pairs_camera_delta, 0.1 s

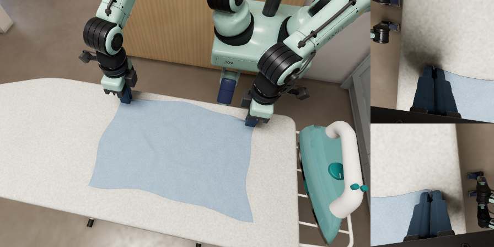R -176 -77 701, -1 49 87, 21 -85 48, 5. L 186 -8 664, -1 49 87, -21 85 -48, 5. Camera 1467, 1 -49 -87

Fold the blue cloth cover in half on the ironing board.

R: position x=-1 y=+6 z=+0 grip=-5 | L: position x=-1 y=+7 z=+0 grip=-5
